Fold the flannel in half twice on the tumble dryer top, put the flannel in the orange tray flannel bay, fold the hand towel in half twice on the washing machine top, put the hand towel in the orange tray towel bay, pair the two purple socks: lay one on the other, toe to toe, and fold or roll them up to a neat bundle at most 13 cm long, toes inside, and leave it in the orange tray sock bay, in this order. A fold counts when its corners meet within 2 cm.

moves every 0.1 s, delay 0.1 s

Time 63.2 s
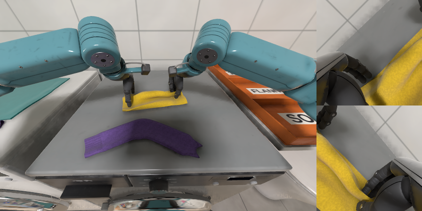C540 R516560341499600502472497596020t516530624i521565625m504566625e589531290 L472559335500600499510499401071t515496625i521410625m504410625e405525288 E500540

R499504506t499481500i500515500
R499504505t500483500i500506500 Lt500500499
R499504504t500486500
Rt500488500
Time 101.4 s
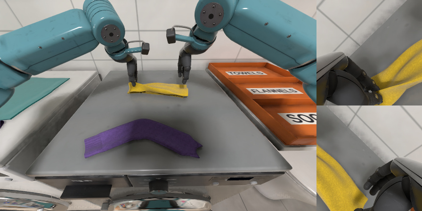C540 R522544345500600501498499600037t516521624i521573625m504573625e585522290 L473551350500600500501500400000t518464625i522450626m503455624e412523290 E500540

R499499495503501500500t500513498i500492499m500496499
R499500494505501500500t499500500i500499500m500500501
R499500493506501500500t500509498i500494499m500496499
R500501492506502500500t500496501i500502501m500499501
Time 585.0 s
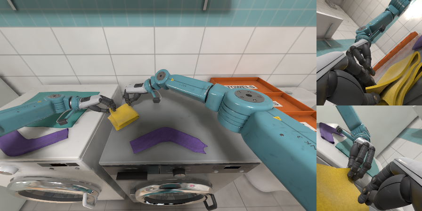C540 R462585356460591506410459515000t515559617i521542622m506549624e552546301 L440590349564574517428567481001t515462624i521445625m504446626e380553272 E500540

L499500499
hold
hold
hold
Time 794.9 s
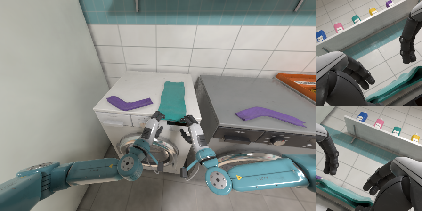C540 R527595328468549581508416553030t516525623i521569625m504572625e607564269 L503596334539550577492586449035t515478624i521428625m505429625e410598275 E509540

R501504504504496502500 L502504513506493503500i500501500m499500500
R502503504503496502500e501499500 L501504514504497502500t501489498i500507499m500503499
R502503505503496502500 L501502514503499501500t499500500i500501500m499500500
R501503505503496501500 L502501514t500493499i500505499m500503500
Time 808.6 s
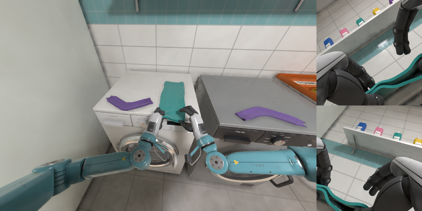C540 R527591339458540581507412547036t515521624i521572626m504572626e607561270 L504594344531543585493590457004t518468626i521448623m504450621e415598279 E509540

hold
Rt500505500i500494500m500494500
R500501500
Rt500505500i500494499m500494499
Rt500504500i500494499m500494499
Rt500504500i500495500m500494500
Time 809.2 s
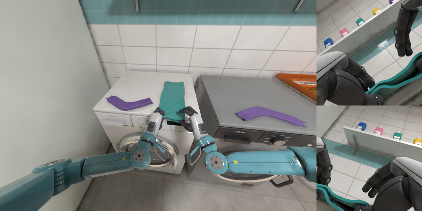C540 R527591339458540581507412547025t516526624i521566625m504566625e607561270 L504594344531543585493590457004t518468626i521448623m504450621e415598279 E509540

Rt500504500m500495500
Rt499504500i500496500m500495500
Rt499504500i500495500m500495500
Rt500504500i500495500m500495500
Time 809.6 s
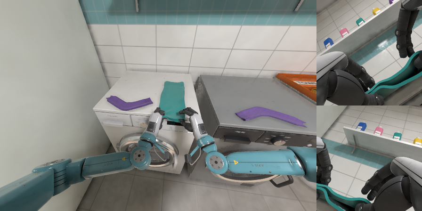C540 R527591339458540581507412547015t515530624i521561625m504560625e607561270 L504594344531543585493590457004t518468626i521448623m504450621e415598279 E509540

Rt500505500i500495500m500495500
Rt500505500i500495500m500495500
Rt500505500i500495500m500495500
Rt500505500i500495500m500495500
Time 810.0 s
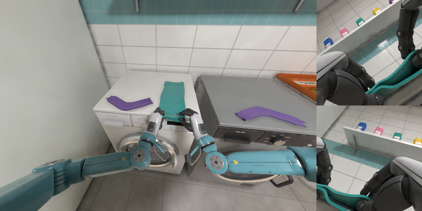C540 R527591339458540581507412547004t515535624i521555626m504554626e607561270 L504594344531543585493590457004t518468626i521448623m504450621e415598279 E509540

Rt500505500i500494500m500494500
Rt500507499i500493498
R500501499t500505499i500496499m500498499
Rt501511497i499493498m500495498
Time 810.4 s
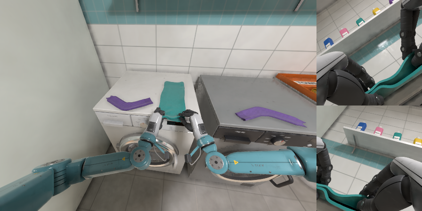C540 R527591339458540581507412547001t515535626i522551626m504550627e607561270 L504594344531543585493590457004t518468626i521448623m504450621e415598279 E509540

R500502500t501516495i499492497m500493496
R500502500500500501500t501519494i499489496
R500502500e498499502
R500502499i498489496
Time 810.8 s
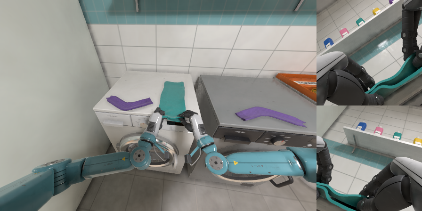C540 R527592339458540581508412547000t515536626i522551626m503550627e607561270 L504594344531543585493590457004t518468626i521448623m504450621e415598279 E509540

Rm501493496
hold
hold
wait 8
L500501500t496501498i500488503m501486505
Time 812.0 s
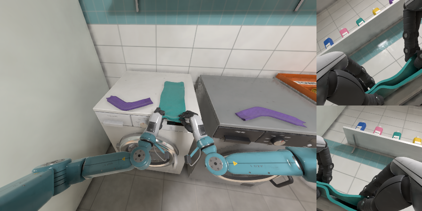C540 R527593339458539581508412547000t514536626i521551626m503550627e607561271 L504594344531543585493590457004t518468626i521448623m504450621e415598279 E509540

L500502500t496507498i500480503m501478505
L500503500t496510497i499477502m501475504
L499504500t499508499i500489500m500489500
L499505500t500503500i500499499m500500499
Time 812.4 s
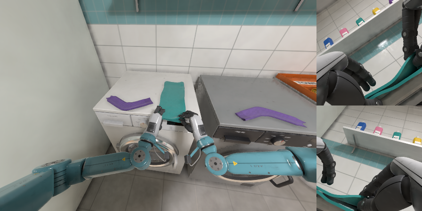C540 R527593339458539581508412547000t514536626i521551626m503550627e607561271 L503596344531543585493590457034t514475623i521427626m505426626e415598278 E509540

L500505501t501500501i500504500
L500504501m500504500
L500503500i500502500
L499503500
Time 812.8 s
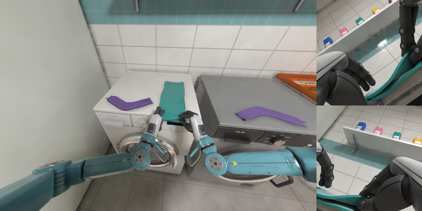C540 R527593339458539581508412547000t514536626i521551626m503550627e607561271 L503597344531543585493590457030t515475624i521431625m505431625e415599278 E509540

L500502500
L500501500
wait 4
R500499500
R501498500
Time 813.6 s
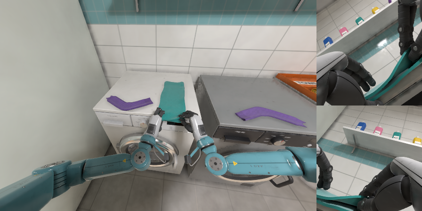C540 R527593339458539581508412547000t514536626i521551626m503550627e607561271 L503598344531543585493590457029t515475624i521431625m505431625e415599277 E509540

R502497500
R502496500
R503496500
R504497500501500499500
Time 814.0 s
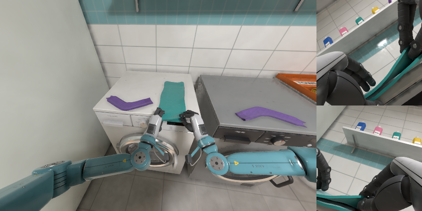C540 R528591339457540581508412547000t514536626i521551626m503550627e608560270 L503598344531543585493590457029t515475624i521431625m505431625e415599277 E509540

R505498500
R505499500500500500500
R504500500
R503500499
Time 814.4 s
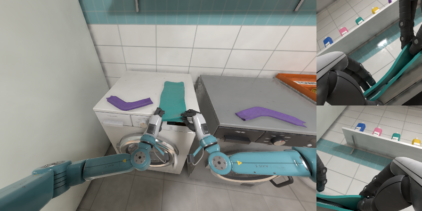C540 R530590339458539582507412546000t514536626i521551626m503550627e609560269 L503598344531543585493590457029t515475624i521431625m505431625e415599277 E509540

hold
hold
hold
R500501500501500503500
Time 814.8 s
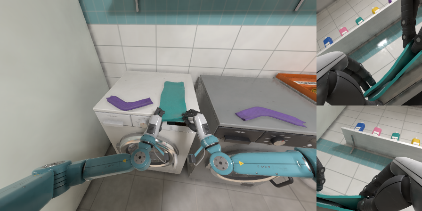C540 R530590338458539582507412546000t514536626i521551626m503550627e609560268 L503598344531543585493590457029t515475624i521431625m505431625e415599277 E509540

R500501500501500507500
R501502500502500511500
R501503500503500514500e493513501
R500504500504500516500
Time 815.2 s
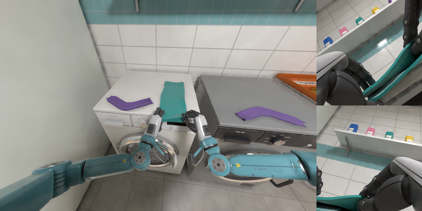C540 R530591339452530583520412544000t514536626i521551626m503550627e608564268 L503598344531543585493590457029t515475624i521431625m505431625e415599277 E509540

R499503500503500517500
R500503500503500517500
R501503500504500517500
R500504499503500516500e488516501
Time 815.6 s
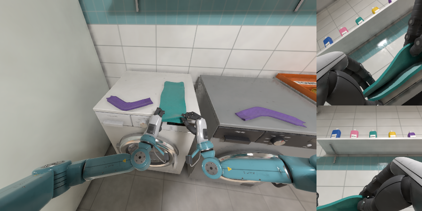C540 R530592339447513584541418540000t514536626i521551626m503550627e604572268 L503598344531543585493590457029t515475624i521431625m505431625e415599277 E509540

R499504499503500516500
R499503499503500513500e492521493
R500502500502501509500e497525485
R501501500
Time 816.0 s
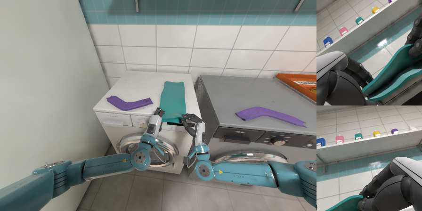C540 R530592338446500584556426537000t514536625i521551626m503550627e600580265 L503598344531543585493590457029t515475624i521431625m505431625e415599277 E509540

R501501500500500501500
hold
hold
hold
R501500500e501504495
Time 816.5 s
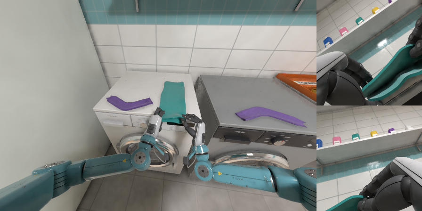C540 R530592338446500584557426537000t514536625i521551626m503550627e600581265 L503598344531543585493590457029t515475624i521431625m505431625e415599277 E509540

R502500500
R504501500e502505493
R504501500
R504501499e503505492
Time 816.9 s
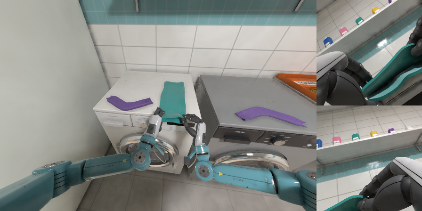C540 R531593338446500584557426537000t514536625i521551626m503550627e601583262 L503598344531543585493590457029t515475624i521431625m505431625e415599277 E509540

R504500499e503506491
R505500499e503507490
R505500499e503506490
R504501499
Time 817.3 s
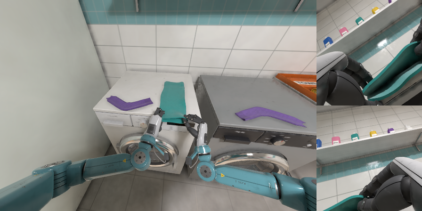C540 R533593338446500584557426537000t514536625i521551626m503550627e603586258 L503598344531543585493590457029t515475624i521431625m505431625e415599277 E509540

R502501499e501505494
hold
hold
hold
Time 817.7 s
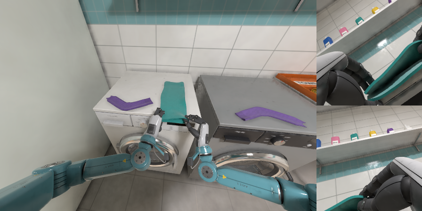C540 R534593338446500584557426537000t514536625i521551626m503550627e603587256 L503598344531543585493590457029t515475624i521431625m505431625e415599277 E509540

hold
L501500500t500502500i500498500m500498500
L502500499t500504500i500496500m500496500
L504499498i500496500
L505499498
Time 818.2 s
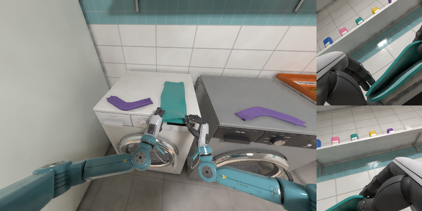C540 R534593338446500584557426537000t514536625i521551626m503550627e603587256 L504598344531543585493590457035t515478624i521428625m504428625e416599277 E509540

L505499498e503499504
L506500498
L506499498
L505500497
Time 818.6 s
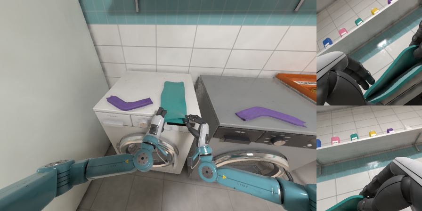C540 R534593338446500584557426537000t514536625i521551626m503550627e603587256 L507597343531543585493590457037t515479624i521427625m504427625e418599278 E509540

L503500498
L503500499
hold
hold
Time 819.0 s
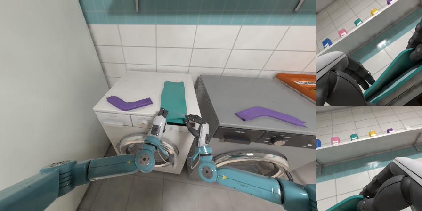C540 R534593338446500584557426537000t514536625i521551626m503550627e603587256 L508597342531543585493590457037t515479624i521427625m504427625e419600278 E509540

hold
L500499500t500495500i500504500m500505500
L500498500500501501500
L499498500t500495500i500504500m500505500
L499498500t500496500i500504500m500505500
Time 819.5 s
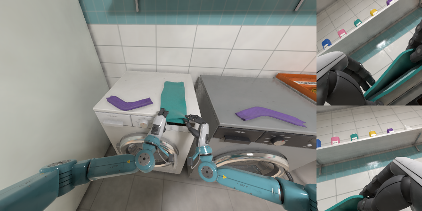C540 R534593338446500584557426537000t514536625i521551626m503550627e603587256 L508597342531543585492590457028t515475624i521431625m505432625e418599279 E509540

L499498500t500496500i500504500m500505500
L499498500i500504500m500505500
Lt500496500i500504500m500505500
Lt500496500i500504500m500505500
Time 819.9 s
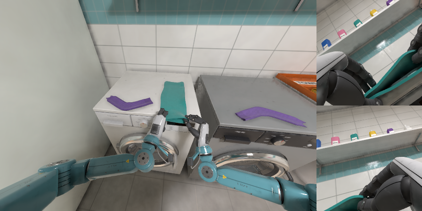C540 R534593338446500584557426537000t514536625i521551626m503550627e603587256 L507596342531543585492590457019t515471624i521435625m505438625e418599279 E509540

L500500500i500505500m500505500
Lt500496500i500505500m500505500
Lt500496500i500505500m500506500
Lt500496500i500505500m500506499
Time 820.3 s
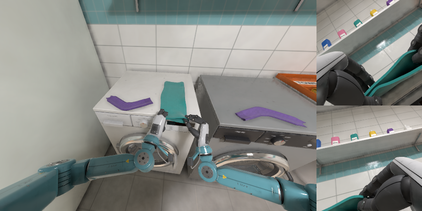C540 R534593338446500584557426537000t514536625i521551626m503550627e603587256 L507596342531543585492590457010t515467624i521441625m505443626e418599279 E509540

Lt500496500i500505500m500506499
L500500500t500495500i500506500m500507499
Lt500494500i500506500
Lt500497499i500507499m500503498
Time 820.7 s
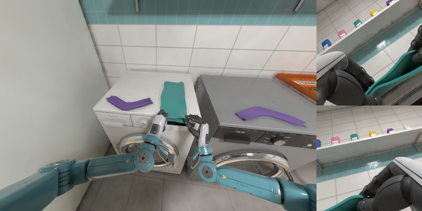C540 R534593338446500584557426537000t514536625i521551626m503550627e603587256 L507596342531543585492590457006t515467626i521445627m504446627e418599279 E509540

Li500509498m500502498
Lt500490497i500506497m500506497
Lt501482495i499509496m500509497
Lt502476492i498513494m500511495
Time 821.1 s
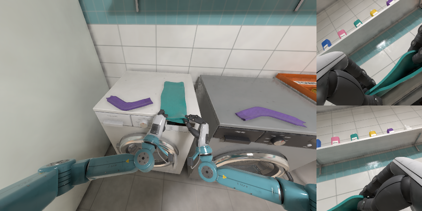C540 R534593338446500584557426537000t514536625i521551626m503550627e603587256 L507596342531543585492590457005t515466625i522447626m504445627e418599279 E509540

Lt502476492
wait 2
Li499515494
R500497500 L499499501
R500490500e499495494 L499492500e500490499
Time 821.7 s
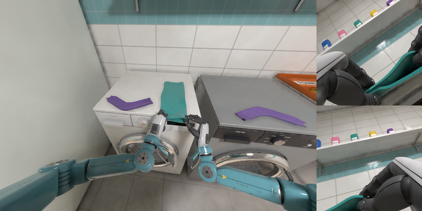C540 R534593338446500584557426537000t514536625i521551626m503550627e603587256 L507596342531543585492590457003t515464625i521447626m503446627e418599279 E509540

R500483500e496493485 L499484500e500481497
R500480499e492497478 L500480499e501477496
R500487499e489506473 L500486500e501482496
Re489514475 L501495501
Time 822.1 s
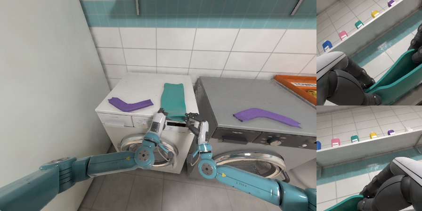C540 R534592341446499584557426536000t514536625i521551626m503550627e601592251 L508596346531543585492590457003t515464625i522447626m503446627e418597281 E509540

R501501500
R501501501 L500501500
hold
hold
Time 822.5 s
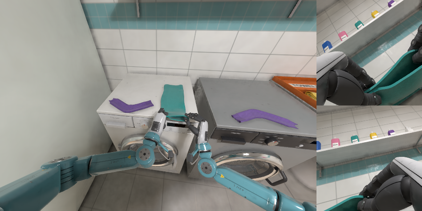C540 R535594341446500584557426537000t514536625i521551626m503550627e599596248 L508597346531544584492590457003t515464625i522447626m503446627e419598281 E509540

hold
hold
R500497500499500500500 L500498501499500500500
R500495501498500499500 L501495502
R500492504497500498500 L501492503497500500500
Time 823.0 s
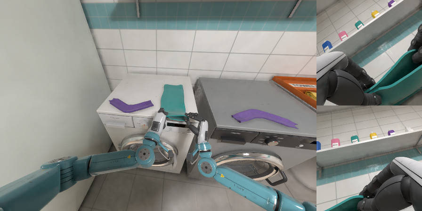C540 R534593341446501584557427537000t514536625i521551626m503550627e600596248 L508596346531544584492589456003t515464625i522447626m503446627e419598281 E509540

R500490505496499497500 L501489504496500501500
R501488506495499497500 L501486506496500501500
R501486507494499497500 L501485507495500501500
R500485507494499496500 L501485507494500500500
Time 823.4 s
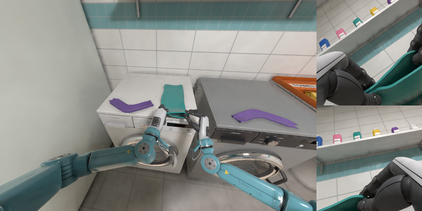C540 R535589344445508583554427542000t514536625i521551626m503550626e603593249 L508591349531549582491587451003t515464625i522447626m503446627e419596284 E509540

R500486507494499496500 L502485507495500500500e503490512
R501486507494499496500 L502485508495500501500
R501486508494499496500 L501485508495500501500
R501486507494499496500 L501484507495500501500
